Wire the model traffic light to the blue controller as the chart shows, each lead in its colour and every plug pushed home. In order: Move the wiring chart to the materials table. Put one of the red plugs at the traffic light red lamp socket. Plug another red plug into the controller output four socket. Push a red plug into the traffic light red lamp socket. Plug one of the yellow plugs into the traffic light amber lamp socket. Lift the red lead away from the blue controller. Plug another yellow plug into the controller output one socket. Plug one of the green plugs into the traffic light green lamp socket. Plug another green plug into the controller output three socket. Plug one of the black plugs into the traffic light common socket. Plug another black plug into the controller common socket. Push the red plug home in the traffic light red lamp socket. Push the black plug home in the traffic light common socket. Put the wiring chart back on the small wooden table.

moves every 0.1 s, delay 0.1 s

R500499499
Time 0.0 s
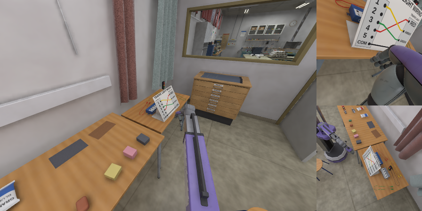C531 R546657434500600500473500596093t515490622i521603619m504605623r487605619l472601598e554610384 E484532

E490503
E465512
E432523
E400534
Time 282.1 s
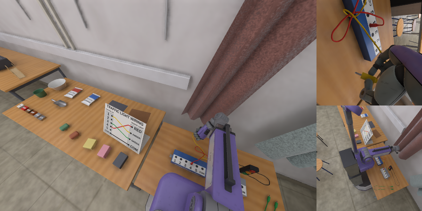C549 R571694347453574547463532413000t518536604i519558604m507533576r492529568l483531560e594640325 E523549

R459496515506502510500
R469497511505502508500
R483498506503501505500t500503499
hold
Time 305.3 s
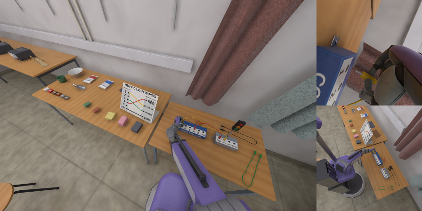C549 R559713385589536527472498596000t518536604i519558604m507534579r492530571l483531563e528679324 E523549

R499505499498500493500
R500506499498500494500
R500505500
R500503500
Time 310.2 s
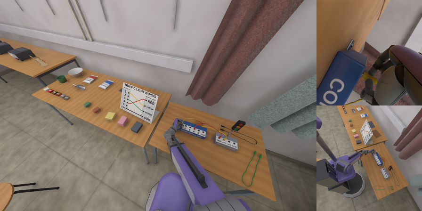C549 R558719385593524527472501596000t517537604i519559604m507533570r492528565l483531557e526689325 E523549

hold
R502498500t500499500i500501500
R503497500t500498500i500501500
R504495500t500494500i499505501m500500501l500500501
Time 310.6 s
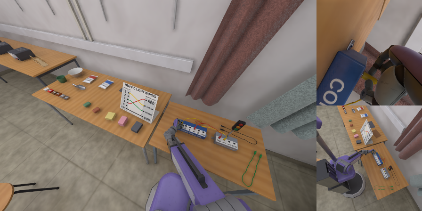C549 R559719385593524527472501596000t517535604i519560604m507533571r492528566l483531558e526689325 E523549

R504495500t500492502i499508501m500501507r500500503l500500502
R503496500t501494501m499502511l500501508
Rt501499500i500502500m499502509r499502509l500501506
Rm499502508l500500507
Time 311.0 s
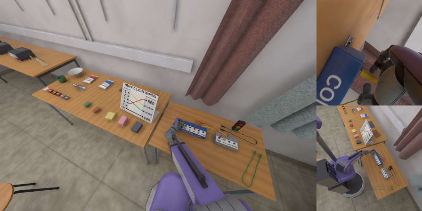C549 R560718385593524527472501596008t517528605i518567605m507534579r492529569l482531562e527687325 E523549

Rm500501505l500500505
Rm500501503r500501503l500500505
Rt500502500i500498500m500501503r500501503l500502505
Rt500504500i500495499
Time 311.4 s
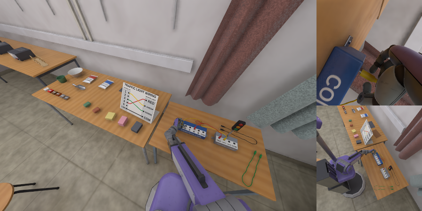C549 R560718385593524527472501596006t518529604i518566605m506535585r491531577l482531568e527687325 E523549

Rt500504500
Rt500504500i501495499
Ri501495499
Ri501495499
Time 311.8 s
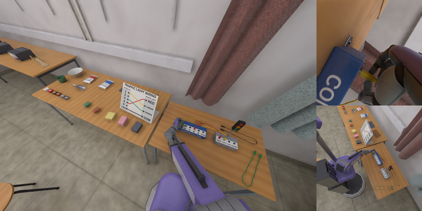C549 R560718385593524527472501596000t518534604i519561604m506536587r491531579l482532570e527687325 E523549

Ri499500500
Rt500503497i500496497m500500498r500499498l501500499
Rt501509494i502491494m500498496r500499496l501499496
Rt501513492i503486491m500498496
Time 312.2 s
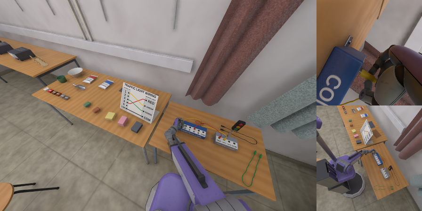C549 R560718385593524527472501596000t518535603i519559604m506536586r491531578l482532570e527687325 E523549

Rt501511494i503488492m500498496r500499496l502499496
Rt501513494i502486492m501498496r500499496l502500496
Rm501498496r500499496l502500496
Rm500499496r500499496l501499496
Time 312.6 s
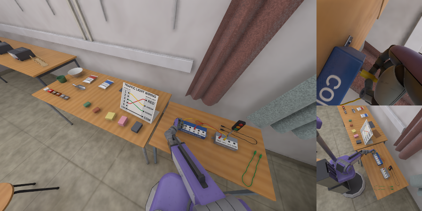C549 R560718385593524527472501596000t518536603i519558604m507533581r491530574l484531564e527687325 E523549

Ri502486491m500499496r500499496l500499496
Ri502486490m500499496r500499496l500499496
Rm500499496r500499496
R501501499m500499496r500499496l500500498
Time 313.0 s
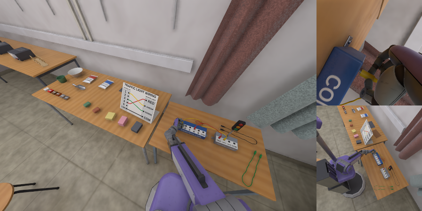C549 R560718385593524527472501596000t518536604i519558604m507532576r492529570l484530559e527687325 E523549

Rm500500497r500500496
hold
R501501500m500501498r500500497l500501499
R501502500
hold
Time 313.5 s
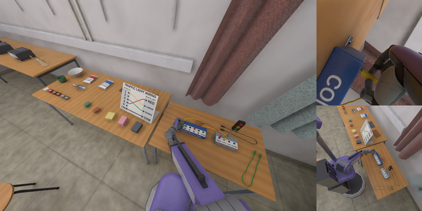C549 R560718385593524527472501596000t517536604i519558604m507532572r492528566l483531557e527688325 E523549

R501503499m500501498r500501497
R501503499
R501504499
hold
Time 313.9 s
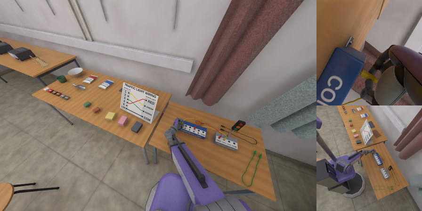C549 R560718385593524527472501596000t517537604i519558604m507533570r492529564l483531556e527688326 E523549

R501504500
hold
R501503499
R501503499
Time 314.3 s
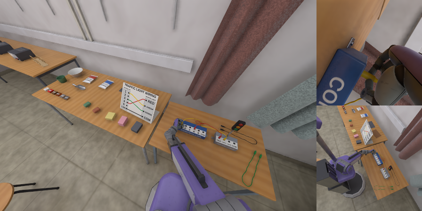C549 R560719386593524527472501596000t517537604i519558604m507533570r492529564l483531556e527689326 E523549

R501503499
R501503499
hold
hold
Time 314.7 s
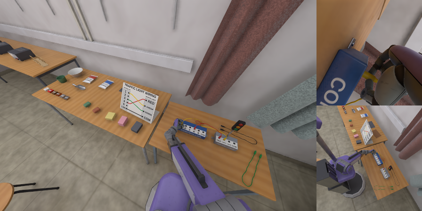C549 R560720385593524527472501596000t517537604i519558604m507533570r492529564l483531556e527689326 E523549

R501501500
R501500500
R501498500
R501497500
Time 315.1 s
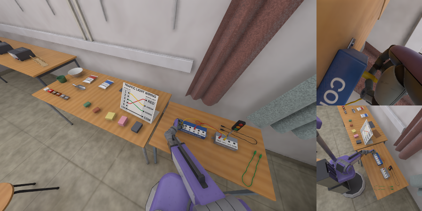C549 R559719385593524527472501596000t517536604i519558604m507533570r492529564l483531556e527689326 E523549

R501496499
R501496499
hold
hold
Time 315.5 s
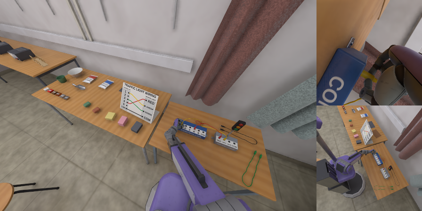C549 R560719385593524527472501596000t519536604i519558604m507533570r492529564l483531556e527688325 E523549

hold
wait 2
Rt500507496i501493496r500500499
Rt501500500i500500501r500500499l501500500
Rt500499500i500501500r499500500l500500499
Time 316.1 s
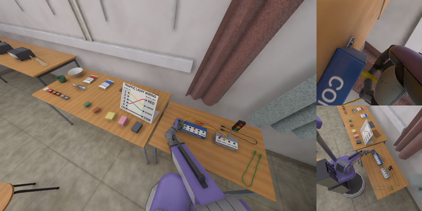C549 R560719385593523527472501596000t519536604i519558604m507533570r492529564l483531556e527688325 E523549

Rr499500500l499500500
Rt499499499i500500499r500500499l500500501
R501499500t499498500i500501500m500500501r500500501
Rt499495501i499505501m500500502l501500502
Rt498491500i499509501m500500506r500500503l500500508
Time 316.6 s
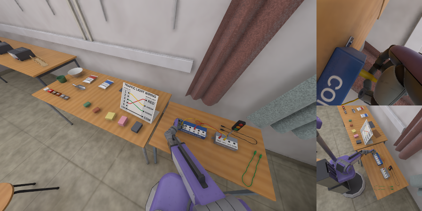C549 R560718385593524527472501596000t519534604i519560605m507533570r492529564l483531556e527688325 E523549

Rt499494499i499507500m500500509r500502509l500499508
Rt499498499i499503500m500502511l500500506
Rm499503509r500501506l500501507
Ri500499500m500502504r500501504
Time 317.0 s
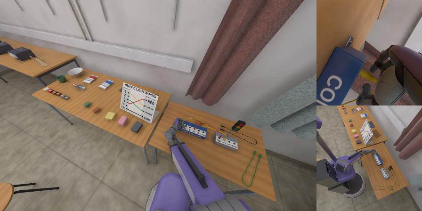C549 R560718385593524527472501596008t518527604i518568605m507533579r492530572l483531563e527688325 E523549

R498499498m500501503r500501504l500501506
R492498497m500501503l500501502
R486494495l500501502
R481487494m499501502l500501502
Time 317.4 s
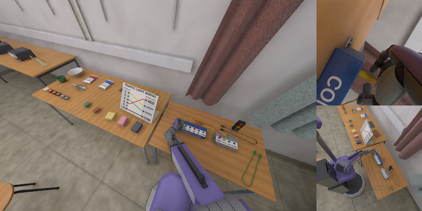C549 R558718385593524527472501596008t517528604i518567605m507535584r492531578l482532569e526688325 E523549

R481478494
R484470495m500501501
R490472497l500500501
R495483498
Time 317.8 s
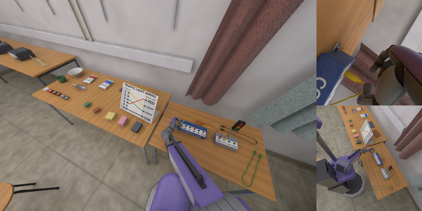C549 R551711383593524527472501596008t517528604i518567605m506536586r492531578l482532570e520681323 E523549

R499494499
hold
hold
R498498497503502502500t500501500i500499500
R495495494506505504500
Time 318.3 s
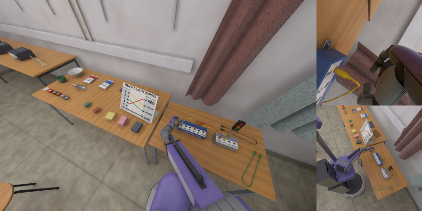C549 R550707383593524527472501596009t517528604i518567605m506536587r492531578l482532570e519678322 E523549

R494492490509508506500
R495490488511511508500
R499490488513512509500
R503490489513513509500
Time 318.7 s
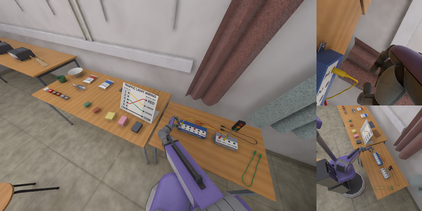C549 R548704379593528521481489598008t517529604i518567605m506536587r492531578l482532570e516677321 E523549

R508490490513513508500
R511490490513513508500
R514490491513513508500
R515490491513513508500
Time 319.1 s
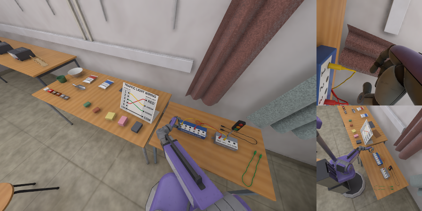C549 R550701375592537511500471596007t517529604i518567605m506536587r492531578l482532570e514675321 E523549

R517490491513513508500
R518491491513513508500
R520491492513514508500
R521492493513514508500
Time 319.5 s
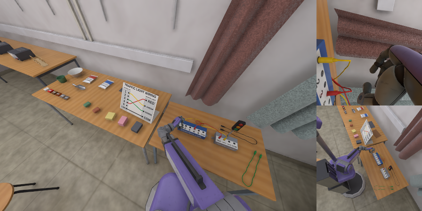C549 R556698371589546503520456588007t517529604i518567605m506536587r492531578l482532570e516672323 E523549

R522492493513513508500
R522492492513513508500
R523491492513513508500
R523492492513514508500
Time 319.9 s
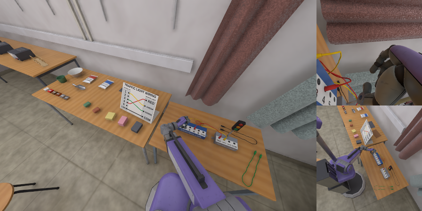C549 R564695368583556496540445573007t517529604i518567605m506536587r492531578l482532570e520669326 E523549

R523492491513514507500
R523493491513514507500
R523492491513513507500
R523492492513513508500
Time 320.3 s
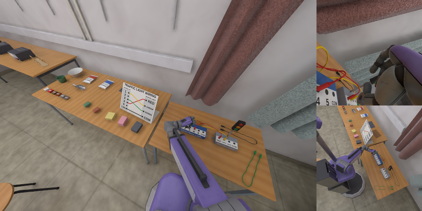C549 R572693365575565493558439554007t517529604i518567605m506536587r492531578l482532570e526665328 E523549

R524492492513513508500
R524492492513514507500
R524493492513514507500
R524492491513513507500
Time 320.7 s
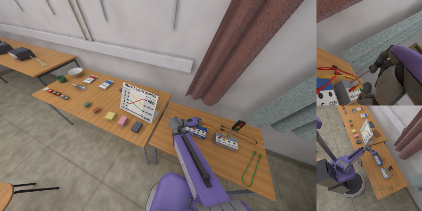C549 R581691362566574492572439532007t517529604i518567605m506536587r492531578l482532570e533660331 E523549

R524492491513513507500
R524493491513513507500
R524493492513514507500
R524493491513514507500
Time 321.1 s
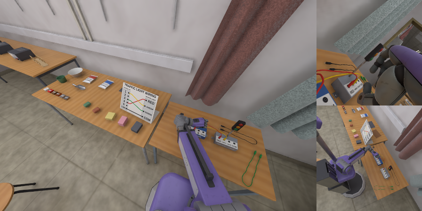C549 R590688359557582495582443507007t517529604i518567605m506536587r492531578l482532570e541655332 E523549

R523492491513513507500
R523493491513513507500
R523493491513513507500
R523493491513514507500
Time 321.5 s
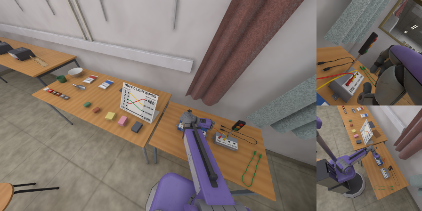C549 R598686357548588501586452483007t517529604i518567605m506536587r492531578l482532570e549649333 E523549

R523493490513514507500
R524493490513514507500
R524494490513513507500
R523494491513513507500
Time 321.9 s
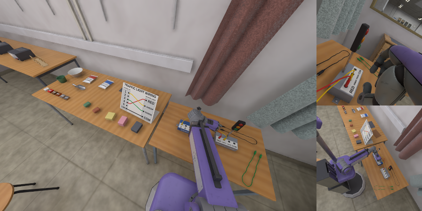C549 R607684354540591508585466460007t517529604i518567605m506536587r492531578l482532570e559643333 E523549

R522494491513514507500
R523493490513514507500
R523494490513514507500
R522494490513513506500
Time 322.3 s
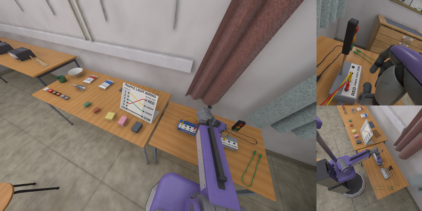C549 R615682351534593518578483440007t517529604i518567605m506536587r492531578l482532570e570637331 E523549

R518495492511511505500
R514496493508508504500
R508498496504505502500
hold
